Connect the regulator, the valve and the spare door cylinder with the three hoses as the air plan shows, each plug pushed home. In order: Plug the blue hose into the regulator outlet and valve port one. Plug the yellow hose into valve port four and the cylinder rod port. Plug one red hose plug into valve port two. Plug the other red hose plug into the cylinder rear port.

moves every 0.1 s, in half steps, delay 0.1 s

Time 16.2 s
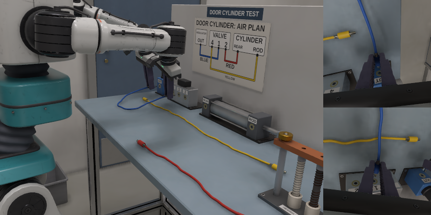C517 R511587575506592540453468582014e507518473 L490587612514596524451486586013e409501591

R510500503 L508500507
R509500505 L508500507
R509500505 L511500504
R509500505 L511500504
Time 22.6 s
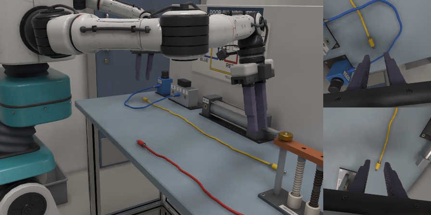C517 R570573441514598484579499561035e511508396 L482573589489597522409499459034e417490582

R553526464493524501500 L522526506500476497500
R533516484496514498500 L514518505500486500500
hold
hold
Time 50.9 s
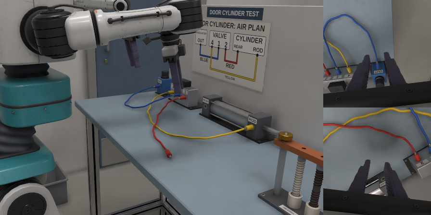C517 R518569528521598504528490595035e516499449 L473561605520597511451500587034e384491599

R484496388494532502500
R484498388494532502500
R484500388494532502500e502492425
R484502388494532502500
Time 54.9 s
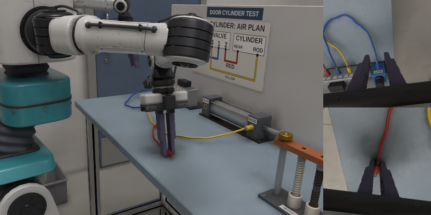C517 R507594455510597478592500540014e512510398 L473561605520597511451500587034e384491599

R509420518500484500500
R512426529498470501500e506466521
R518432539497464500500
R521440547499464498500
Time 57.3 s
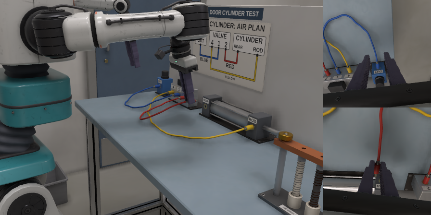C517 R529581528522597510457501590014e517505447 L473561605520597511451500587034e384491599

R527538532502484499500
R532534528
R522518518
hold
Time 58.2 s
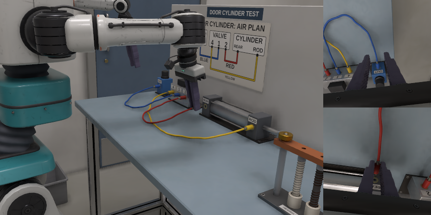C517 R535587534522597512451500587014e517510452 L473561605520597511451500587034e384491599

R507500502
R508500507501498502500
R508500507
R509500505500500500500
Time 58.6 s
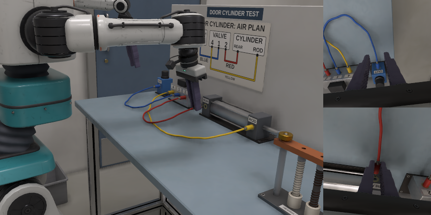C517 R536587535521597512450500587014e516510452 L473561605520597511451500587034e384491599

R509500505
R509500505
R509500505
R509500505
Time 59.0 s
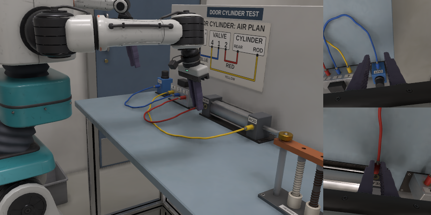C517 R538587536521597512450500587014e516511454 L473561605520597511451500587034e384491599

R509500505
R512500506
R513500507
R517500509
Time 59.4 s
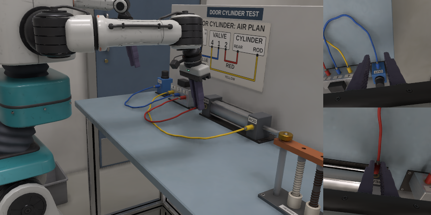C517 R539587536520597512450500587014e516511455 L473561604520597511451500587034e384491599

R516500508
R519500511
R521500511
R525500513
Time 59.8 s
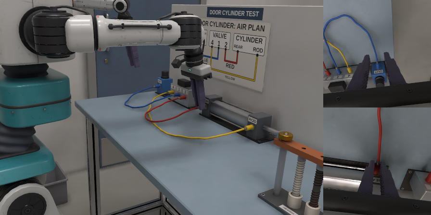C517 R540587537519598511450500587014e515512457 L473560604520597512451500587034e384491599

R527500515
R525500513
R528500516
R504502502503500498500
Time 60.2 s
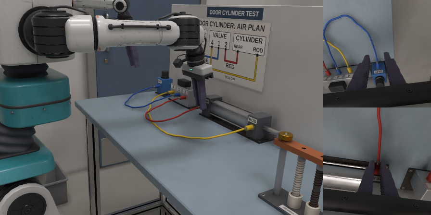C517 R541587537518598510450500587014e514512458 L472560604520597512451500587034e384491599

hold
hold
hold
hold
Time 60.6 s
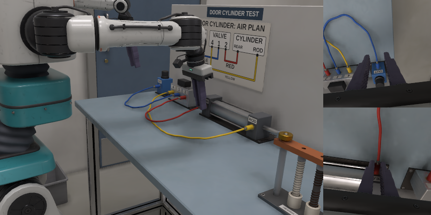C517 R541587537519598511450500587014e515512457 L473561605520597511451500587034e384491599

hold
R501500502502500496500
R497500500
hold
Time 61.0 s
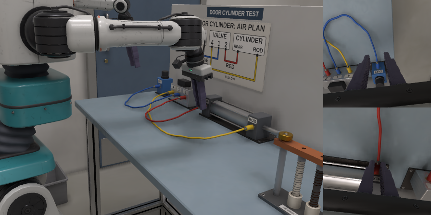C517 R541588537521597512451500587014e515512456 L473561605520597511451500587034e384491599

hold
hold
R499498498500500500520
R500498500
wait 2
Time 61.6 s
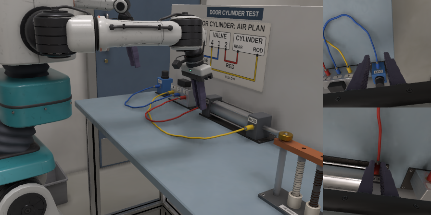C517 R541587537521597512451500587028e515512456 L473561605520597511451500587034e384491599

hold
R499494498
R492468496
R483440491
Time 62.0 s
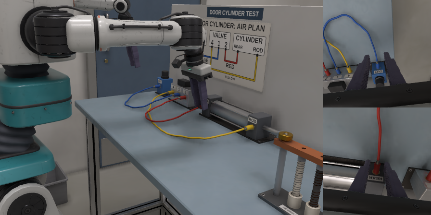C517 R540584537521597512451500587034e516510455 L473561605520597511451500587034e384491599

R472422484
R460416475e504450469
R444426468
R434440461
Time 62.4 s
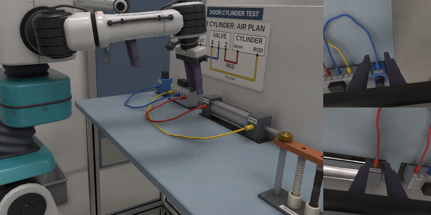C517 R532567532522597512450500587034e517501448 L473561605520597511451500587034e384491599

R434458461
R443472466
R464488480
hold
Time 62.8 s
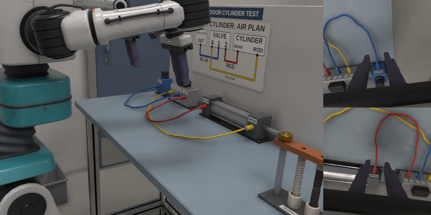C517 R520560525522597512451500587034e517497443 L473561605520597511451500587034e384491599

R497502500
hold
hold
hold
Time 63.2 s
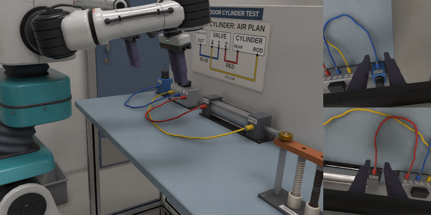C517 R520561525521597512451500587034e517497443 L473561605520597511451500587034e384491599

hold
hold
hold
hold
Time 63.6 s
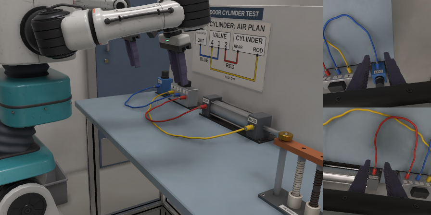C517 R520561525521597512451500587034e517497443 L473561605520597511451500587034e384491599

hold
hold
hold
hold
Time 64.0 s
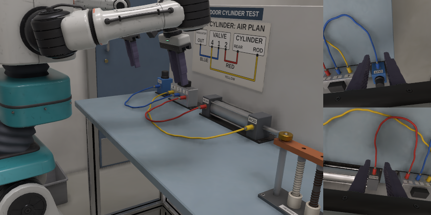C517 R520561525521597512451500587034e517497443 L473561605520597511451500587034e384491599

done
